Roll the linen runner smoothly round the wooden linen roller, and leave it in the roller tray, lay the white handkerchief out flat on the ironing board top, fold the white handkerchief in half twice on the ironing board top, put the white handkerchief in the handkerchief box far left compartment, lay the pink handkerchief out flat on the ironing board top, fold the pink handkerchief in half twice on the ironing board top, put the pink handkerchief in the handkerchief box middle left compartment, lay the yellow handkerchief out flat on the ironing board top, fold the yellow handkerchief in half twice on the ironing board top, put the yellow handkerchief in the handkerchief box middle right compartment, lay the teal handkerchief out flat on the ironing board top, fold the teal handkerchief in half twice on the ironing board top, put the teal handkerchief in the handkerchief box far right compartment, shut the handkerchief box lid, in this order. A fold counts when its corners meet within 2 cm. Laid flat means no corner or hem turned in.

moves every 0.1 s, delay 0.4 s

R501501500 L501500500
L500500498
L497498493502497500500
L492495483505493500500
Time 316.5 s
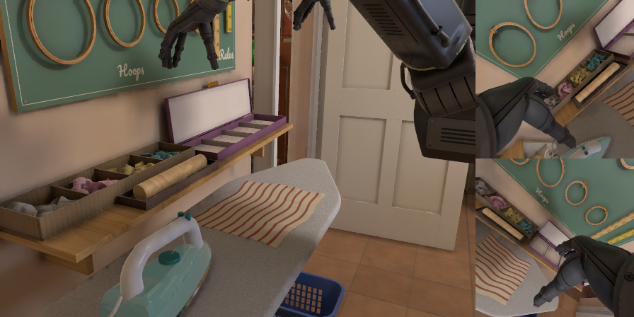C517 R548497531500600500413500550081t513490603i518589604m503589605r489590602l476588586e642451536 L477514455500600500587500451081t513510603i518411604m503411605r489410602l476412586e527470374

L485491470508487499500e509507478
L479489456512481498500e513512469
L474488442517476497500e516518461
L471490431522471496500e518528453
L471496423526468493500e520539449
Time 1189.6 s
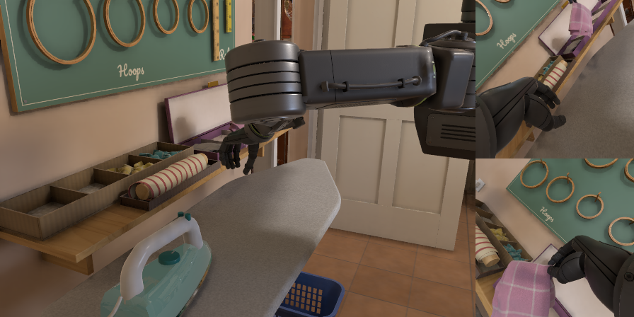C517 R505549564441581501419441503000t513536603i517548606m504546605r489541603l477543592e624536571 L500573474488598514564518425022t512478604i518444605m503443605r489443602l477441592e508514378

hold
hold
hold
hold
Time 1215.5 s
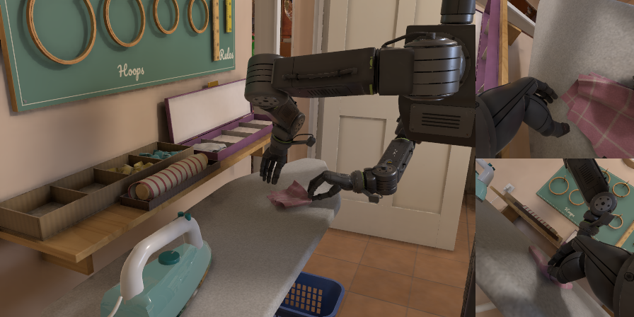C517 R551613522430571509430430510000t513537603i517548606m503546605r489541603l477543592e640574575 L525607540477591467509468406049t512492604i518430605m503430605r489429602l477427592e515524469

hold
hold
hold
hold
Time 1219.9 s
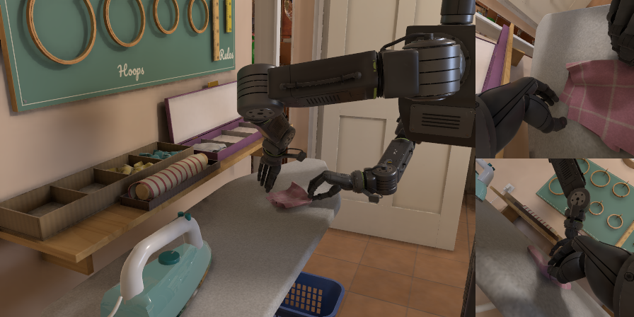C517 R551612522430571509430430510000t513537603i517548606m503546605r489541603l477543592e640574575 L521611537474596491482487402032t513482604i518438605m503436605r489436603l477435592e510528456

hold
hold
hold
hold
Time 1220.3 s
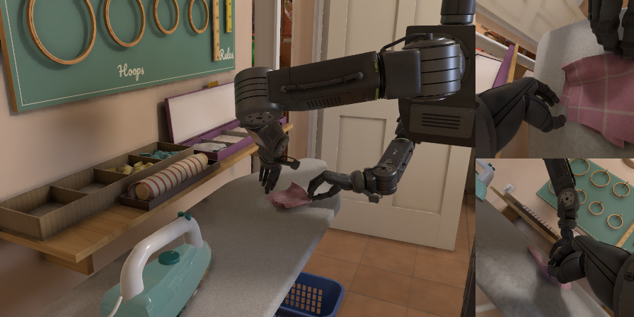C517 R551612522430571509430430510000t513537603i517548606m503546605r489541603l477543592e640574575 L521612537477597506468498405027t513479604i518440605m503438605r489438603l477437592e509530451

Rt502513494i500488495m500496498r500501500
Rt501504498i500494497m500500499r500505500l499505500
Rt500494501i501501499m500505500r500510500l499507500
Rt499490502i500504500m500506501r500508500l500509500
Rt499489502i500505500m500505500r500507500
Rt499493501l500505500
Rt500498500i500501500m500501500l500503500
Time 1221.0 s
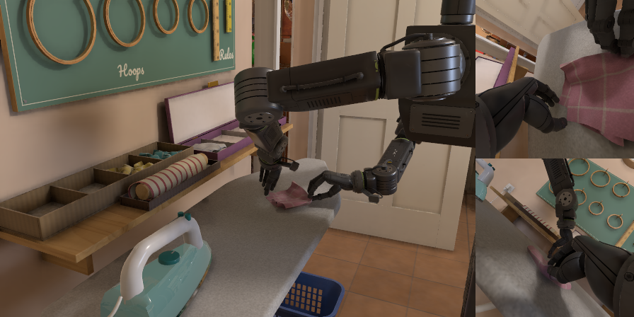C517 R551612522430571509430430510000t513536602i517548605m503547605r489543602l476545592e640574575 L521612537477597508467500406031t512482604i518439606m503439605r489438603l477437592e509530451

hold
hold
hold
L501502500
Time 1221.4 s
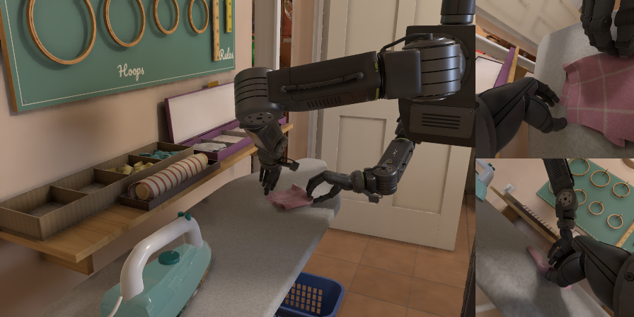C517 R551612522430571509430430510013t512526604i517552605m503552605r489551602l477553592e640574575 L521612537477597508467499406031t512482604i518439606m503439605r489438603l477437592e509530451

L503505501
L503506502
L503506502
hold
L501503500
L501503499
L501503499
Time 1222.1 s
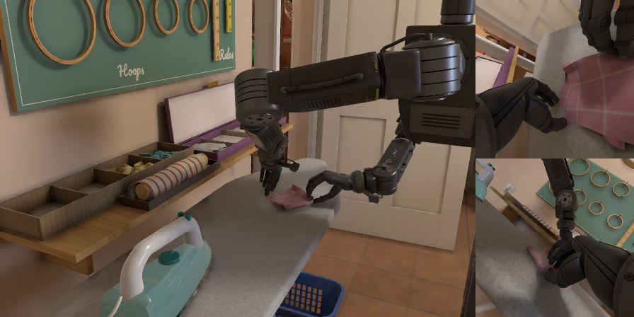C517 R551612522430571509430430510014t513526604i518552605m503553605r489552602l477554592e640574575 L522614537477597508467499406031t513482604i518439606m503439605r489438603l477437592e509531452

L501503499
L501503499
L501503499t500499500i500502500m500501500r500503500l500502500
L500503498t501493499i500505499m500502499
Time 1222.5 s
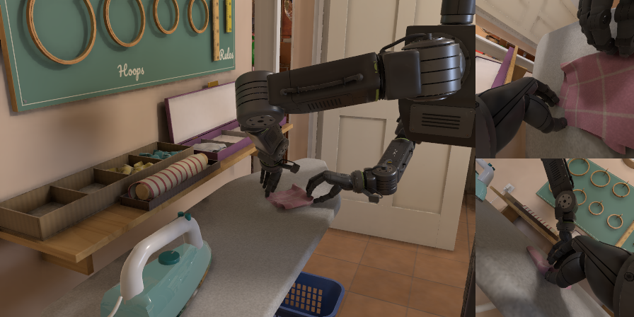C517 R551612522430571509430430510014t513526604i518552605m503553605r489552602l477554592e640574575 L522614538477597508467499406031t513482604i518439606m503439605r489438603l477437592e509532452

L500503497t500496500i500504500m500504500r500504500l500504500
L500503496t500495499i500504499m500502499r500506500l500506500
L500503495t500490498i500507499m500503500r500506500l500506500
L499503495t501484495i500511497m500505498r500505500l500505500
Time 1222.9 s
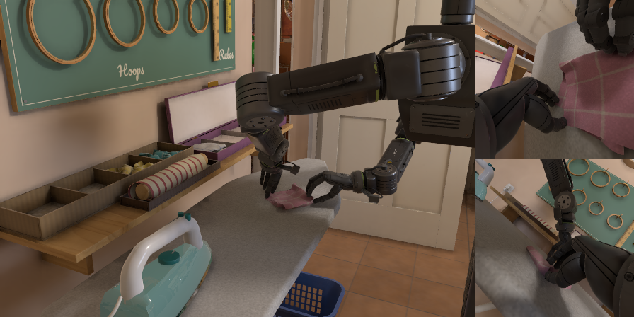C517 R551612522430571509430430510014t513526604i518552605m503553605r489552602l477554592e640574575 L522615538477597508467500406031t512482604i518439606m503439605r489439603l477437592e509532452

L499502495
L499502495t501491497i500507498m500504499r500503500l500503500
L500501495t500499500i500502500r500503500l500503500
L500501496t500506503i500499501m500500501
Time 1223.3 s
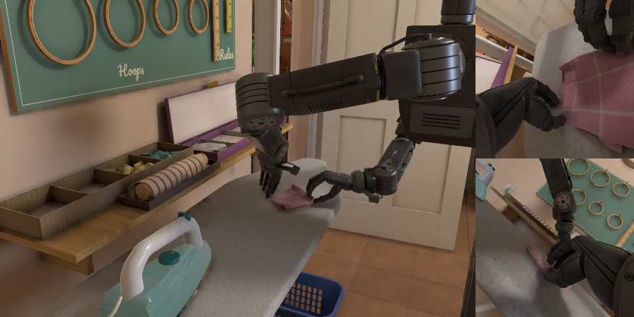C517 R551612522430571509430429510014t513526604i518552605m503553605r489552602l477554592e640574575 L522615537477597508467500406020t513475603i517443605m503442605r489445603l477443592e509533451

L500502496m500500501r500503500l500503500
L500502496m500501501
L500503496t500499500i500501500m500502500l500502500
Lt500496499i500503500
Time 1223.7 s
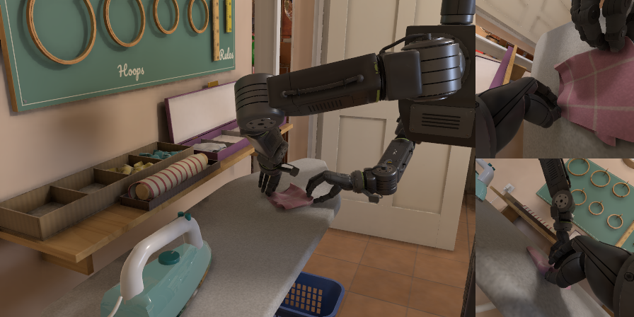C517 R551612522430571509430430510014t513526604i518552605m503553605r489552602l477554592e640574575 L521616536477597508467500406000t514463600i517452603m503447603r489449603l477447592e509533450

L500502497t500494498i500504499m500502499r500501500l500501500
Lt500493498i500505499m500503499l500501500
Lt500493498i500505499r500502500
L500502499500500500500t501494498i500505499m500503500l500501500
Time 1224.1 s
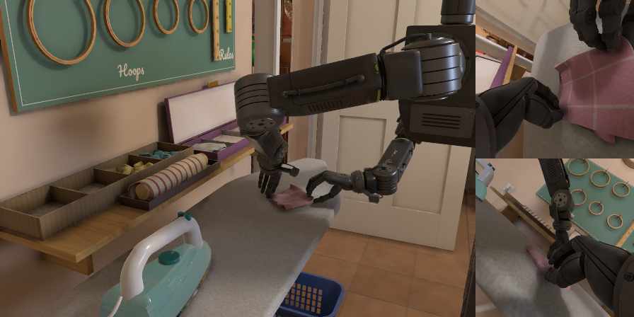C517 R551612522430571509430429510014t513526604i518552605m503553605r489552602l477554592e640574575 L521616535477597508467500406006t514468602i517451604m503448604r489452603l477450592e509533449

Lt501495498i500505499r500502500l500502500
Lt501495498i500506498m500502500r500502499
Lt501494498i500506498m500502500l500502500
Rt500498500i500502500m500501500r500502500l500502500 Li499507498m500502500r500502500l500502500
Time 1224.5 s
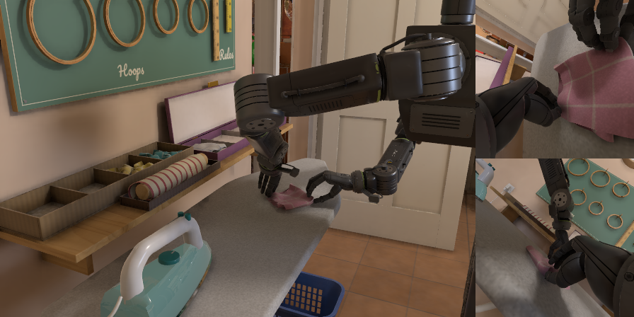C517 R551612522430571509430429510014t513526604i518552605m503553605r489552602l477554592e640574575 L521616534477597508467500406000t513462601i517454604m503451603r489453603l477451592e509533449

R503501499 L500503498
R506500498t500497500i500503500m500502500r500503500l500503500 Lt501494498m500502500r500502500l500502500
R508499498m500502500r500503500 Li500507497
R510497499t500498500i500502500m500503500r500503500l500502500 Li500507498
R512494499t500498500i500502500l500502500 Lt501496498i500506498r500501500l500501500
R514490500t500498500i500502500m500502500r500502500l500502500 Lt501498500i500505499l500501500
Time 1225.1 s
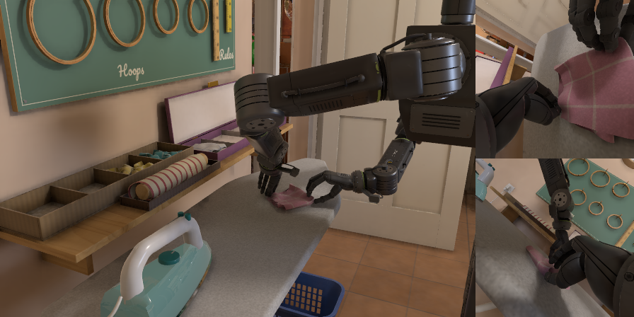C517 R552612522430571509430429510016t513525604i518554605m503553605r489554602l477556592e640574575 L521616534477597508467500406000t513460601i517455604m503454604r489456602l477454592e509533449

R514486500t500497500i500503500m500503500r500502500l500503500 Lt501501501i500504499m500500501r500501500
R514483502r500502500 Lt501502501i500503499m500499500l500501500
R512480505500500498500t500497500i500502500m500503500r500503500l500502500 Lt500502501r500501500l500501500
R511477509500500495500i500502500l500502500 Lt500502501i500502500
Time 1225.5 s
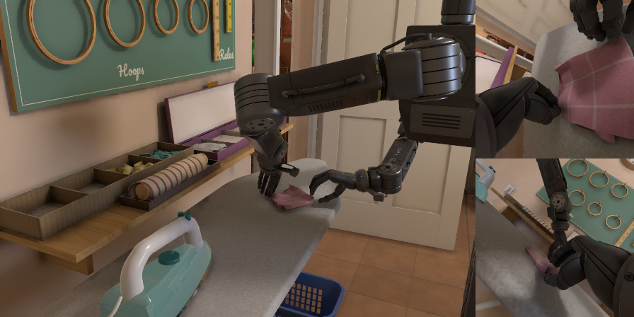C517 R555611522430571509430429510021t512523604i518556605m503556605r489557602l477559592e642574575 L521615534477597508467500406000t513461601i517455605m503455604r489458602l477456592e509533449

R509474514499500492500t500497500i500502500m500502500r500503500l500502500 Lt500502501i500501500m500500501l500501500
R509471518499500490500i500502500m500502500l500502500 Lt500502501m500500501
R508469521499500490500t500497500i500502500m500502500r500502500l500502500e507470524 Lt500502501
R507469523499500490500i500502500l500502500 Lr500501500
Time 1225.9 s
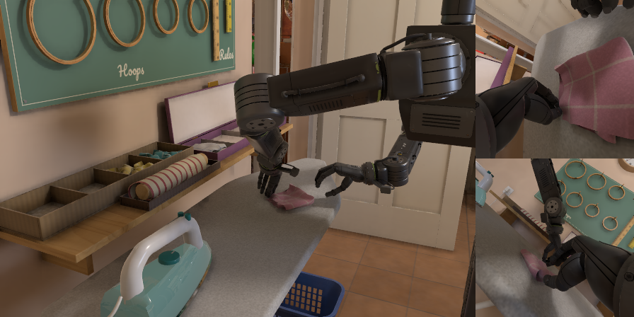C517 R559606523431572509429430510027t512520604i518559605m503560605r489560602l477561592e645571578 L521615535477597508467500406000t513464603i517455605m503454604r489459602l477457592e509533449

R505476518500500493500
Ll500501500
hold
hold
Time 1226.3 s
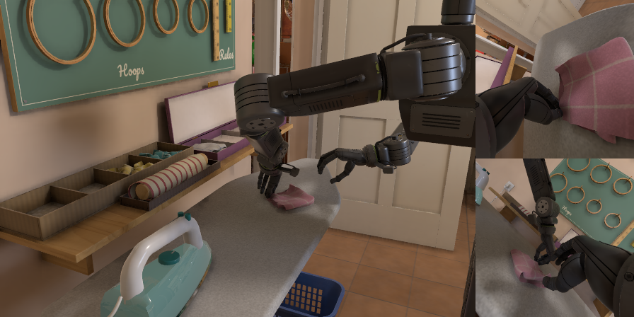C517 R562597528438578508422438511032t512517604i518562605m503562605r489562603l477564592e648564583 L521615535477597508467500406000t512466604i517455605m503454605r489459602l477458592e509533449

hold
hold
L500501499t500501500l500499500
L500500499t500502500i500499500m500499500r500496500l499496500
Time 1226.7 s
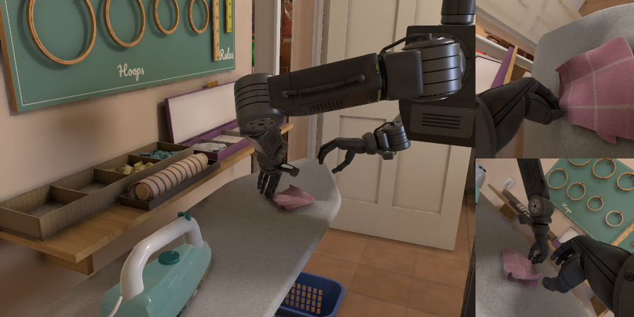C517 R563592532442581508419442511034t512516604i518563605m503562605r489563603l477565592e650558588 L521615535477597508467500406000t512467604i517455605m503454605r489460602l477459592e509533449

L500499499t500507500i500493500m500493500r500490501l499489501
L500497499t500503500i500496500m500497500r500492500l500492500
L499494500t500507500i500491500m500493500r500490500l500491500
L499492499t500503500i500497500m500498500r500495500
L499487498500496498500t500508500i500492500m500492500r500491500l500493500
L498482495499492496500t500503500i500498500m500497500r500497500l500496500
L496477492499489495500t500507500i500493500m500493500r500492500l500492500
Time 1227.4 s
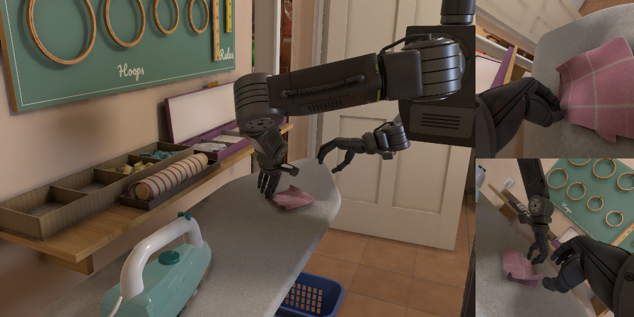C517 R563592532442581508419442511034t512516604i518563605m503562605r489563603l477565592e650558588 L521615534477597508467500406008t512471604i517451605m503450605r489452603l476450593e509532449

L495475488498488494500t500502500i500498500m500498500r500497500l500496500
L494476486499486494500t500507500i500493500m500493500r500492500l500492499
L494478484499484494500t500502500i500498500m500498500r500498500l500498499
L494481482500483494500t501507500i500493500m500494500r500494500l500494500
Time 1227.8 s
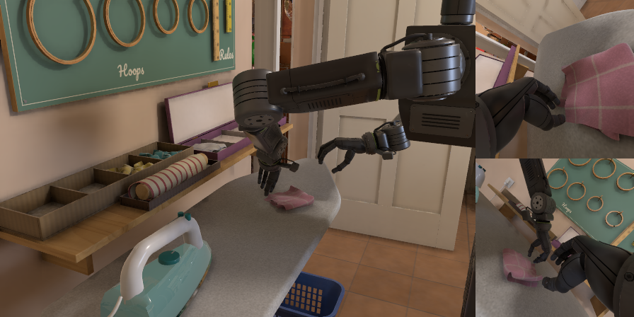C517 R563592532442581508419442511034t512516604i518563605m503562605r489563603l477565592e650558588 L520611534479598506471500404021t512477604i517444605m503444605r489444602l477443592e508529446

L494484479500483493500t501503500i500498500m500498500r500499500l500498500
L493485476500483493500t500506500i500495500m500494500r500495500l500495500
L493486475500482493500t500502500i500498500m500498500r500498500l500498500
L493487472500482494500t500505500i500495500m500495500r500495500l500496500
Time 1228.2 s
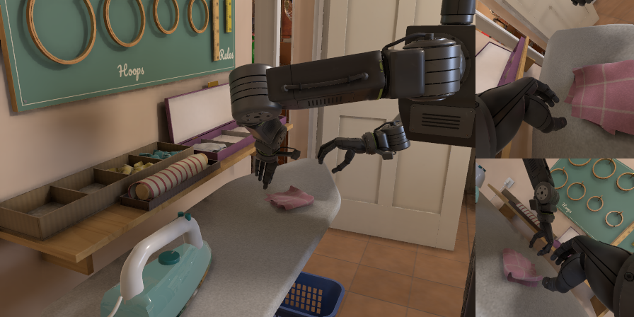C517 R563592532442581508419442511034t512516604i518563605m503562605r489563603l477565592e650558588 L519604530484599503483500401031t512482604i517439605m503438605r489438602l477436592e507527442

L493488469500482494500t500502500i500498500m500498500r500498500l500498500e502496466
L491490464500482494500t500504500i500496500m500496500r500496500l500497500
L491492463500483494500t500503500l500497500
L493496472500488495500
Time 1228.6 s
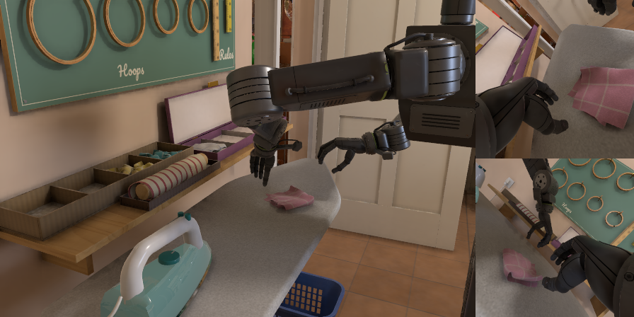C517 R563592532442581508419442511034t512516604i518563605m503562605r489563603l477565592e650558588 L517599524491600501502501400041t513487604i517434605m503434605r489434602l477432592e506527433

L496498483500493497500
hold
L500501497
L501501499
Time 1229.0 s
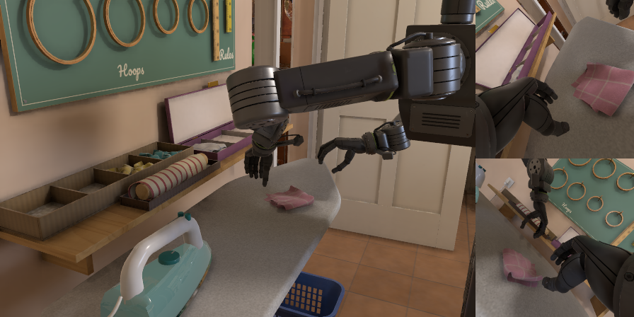C517 R563592532442581508419442511034t512516604i518563605m503562605r489563603l477565592e650557588 L514595514497600500521500402048t512491604i518430605m503430605r489430602l477428592e507526422

hold
R500500500500499499500
R495500503500496496500
R490500506500492491500
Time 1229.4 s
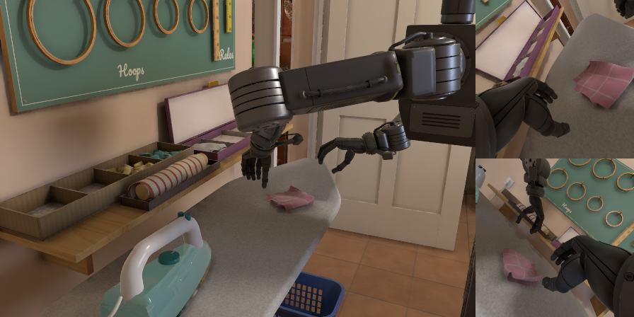C517 R563592532442581508419442511034t512516604i518563605m503562605r489563603l477565592e650557588 L513595510500600500527500404050t512492604i518430605m503430605r489429602l477427592e508526417

R485500508500489488500
R484500508500487486500
R484502508500486486500
R484503508499485486500
R484504508499485486500
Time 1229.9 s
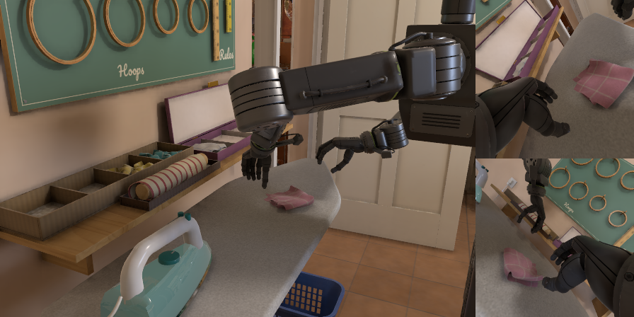C517 R562592533445583506417445508034t512516604i518563605m503562605r489563603l477565592e649556589 L513595510500600500527500404050t512492604i518430605m503430605r489429602l477427592e508526417

R484504508499486485500
R484504508500486485500
R484504508500486485500
R485505508500486486500
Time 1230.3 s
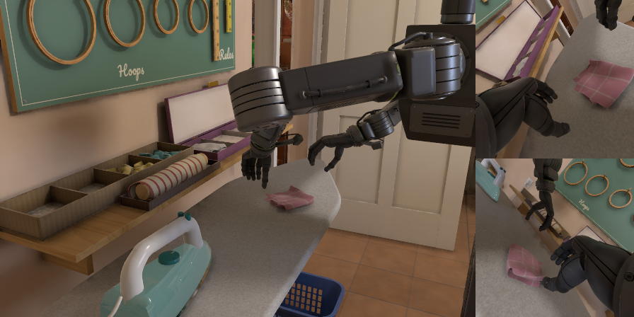C517 R557593535458591499410458496034t512516604i518563605m503562605r489563603l477565592e645549594 L513595510500600500527500404050t512492604i518430605m503430605r489429602l477427592e508526417

R485505507499486486500
R485506507499486486500
R485507507499486486500
R485509507500486485500
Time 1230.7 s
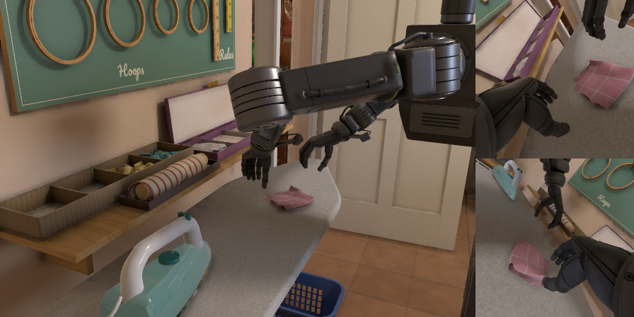C517 R552595537473596494406472482034t512516604i518563605m503562605r489563603l477565592e638543597 L513595510500600500527500404050t512492604i518430605m503430605r489429602l477427592e508526417

R485511507501486485500
R484515507502486485500e456477497
R483518507503486486500
R486521505503486486500
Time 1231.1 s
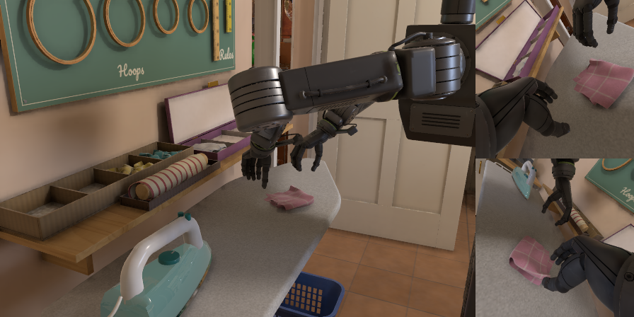C517 R548597540489599490407486467034t512516604i518563605m503562605r489563603l477565592e629536599 L513595510500600500527500404050t512492604i518430605m503430605r489429602l477427592e508526417

R489521503503486487500
R493519500502490490500
R497517499
R500516499
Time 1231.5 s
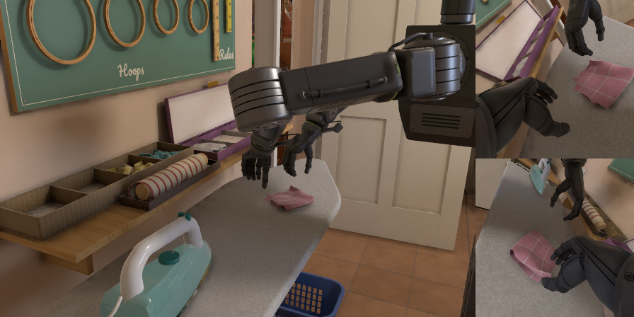C517 R544601542506599491412501453034t512516604i518563605m503562605r489563603l477565592e617530599 L513595510500600499527500404050t512492604i518430605m503430605r489429602l477427592e508526417

R502515499
R502514499
R501513498
hold
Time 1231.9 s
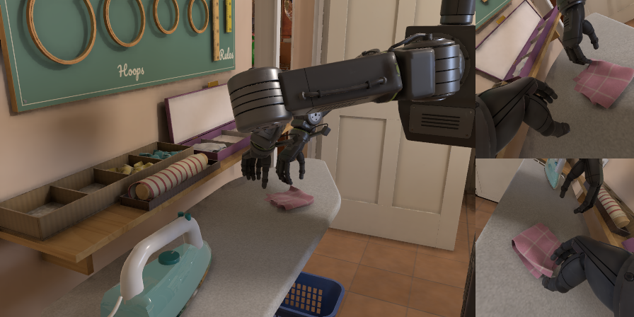C517 R541607543519598495419513443034t512516604i518563605m503562605r489563603l477565592e607529596 L513595510500600500527500404050t512492604i518430605m503430605r489429602l477427592e508526417

hold
hold
hold
hold
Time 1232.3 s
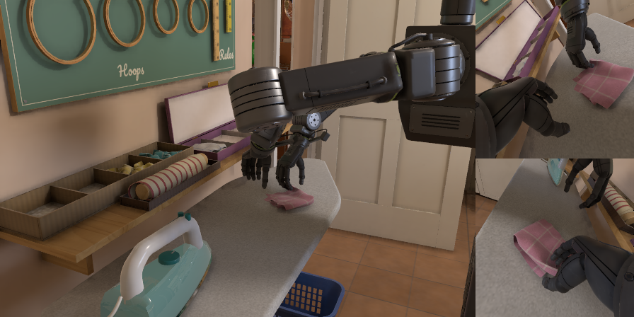C517 R541612542519598495419513443034t512516604i518563605m503562605r489563603l477565592e606531595 L513595510500600500527500404050t512492604i518430605m503430605r489429602l477427592e508526417

R502502500500500503500
R502503501500500505500
R503504502499500507500
R503503502499500508500
R503503502499500506500
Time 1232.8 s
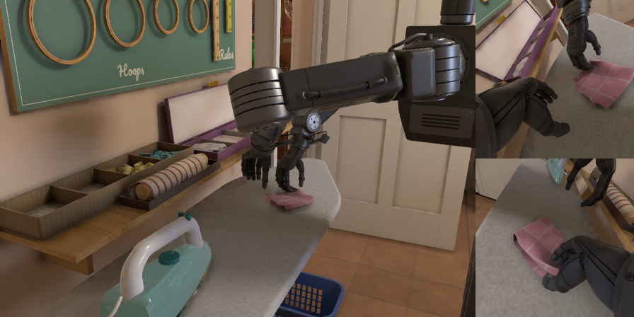C517 R541613542519598495419513443034t512516604i518563605m503562605r489563603l477565592e606532594 L513595510500600500527500404050t512492604i518430605m503429605r489429602l477427592e508526417

hold
hold
hold
hold
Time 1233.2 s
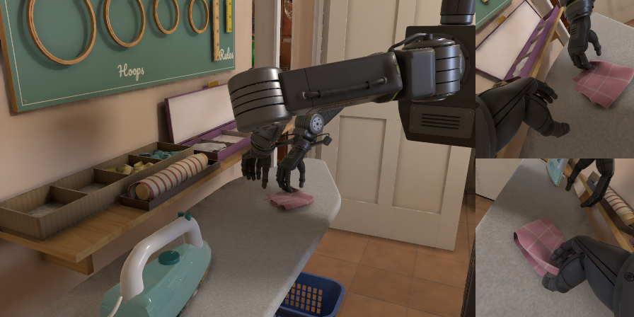C517 R541614543514599495418508443034t512516604i518563605m503562605r489563603l477565592e608533595 L513595510500600500527500404050t512492604i518430605m503430605r489429602l477427592e508526417

Rt500504501i500496500m500496500r500496500l500496500
Rt501505500i500497500m501498500r500494500l500494500
Rt500501500i500498500m500498500r500497500l500499500
Rt500504500i500498500m500498500r500496500l500496500
Rt501508498i500495499m500497499r500496500l500495500
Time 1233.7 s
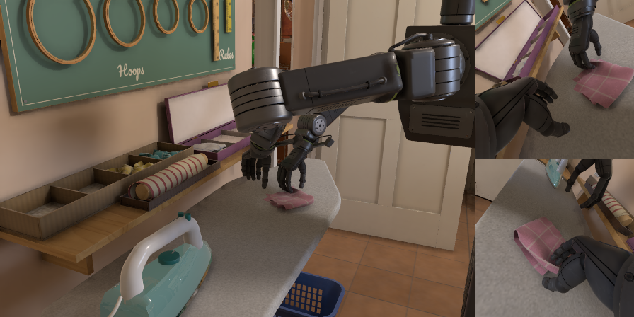C517 R541614543510599494418505443034t512516604i518563605m503562605r489563603l477565592e610533596 L513595510500600500527500404050t512492604i518430605m503430605r489429602l477427592e508526417

Rt500504500i500495500m500495500l500495500
Rt500501500i500499500m500499500r500496500l500496500
Rt500506499i500497500m500498500l500497500
Rt500499500i500501500m500499500r500500499l500500499
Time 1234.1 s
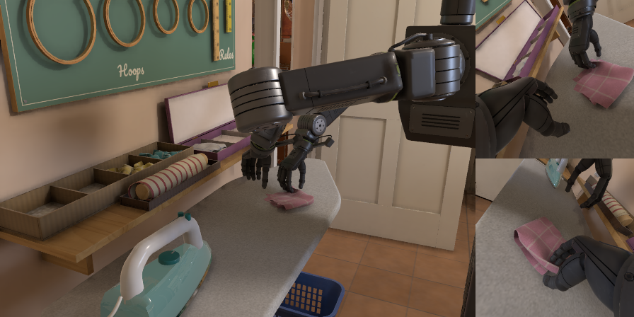C517 R541614543510599494418505443028t512519604i518560605m503559605r489558603l477561592e610533596 L513595510500600500527500404050t512492604i518430605m503430605r489429602l477427592e508526417

Rt500505499i500496499m500497499r500497500l500497500
Rt500498501i500499500m500499500r500502500l500502500
Rt500503500i500498500m500499500r500497500l500497500
Rt500498501i500500501m500499501r500498500l500498500
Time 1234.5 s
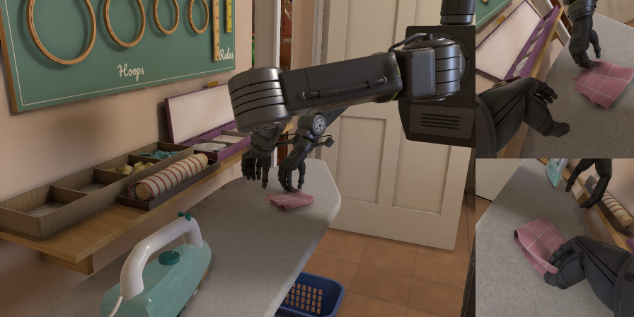C517 R541614543510599494418505443019t513524604i518556605m503556605r489553603l477555592e610533596 L513595510500600500527500404050t512492604i518430605m503430605r489429602l477427592e508526417

Rt500502500i500497500m500496500
Rt500504499i500498499m500499499r500498500l500498500
Rt500501500i500498500m500498500r501500500l500500499
Rt500502500i500499500m500499500r500497500l500497500
Rt501508498i500495499m500497500r500497500
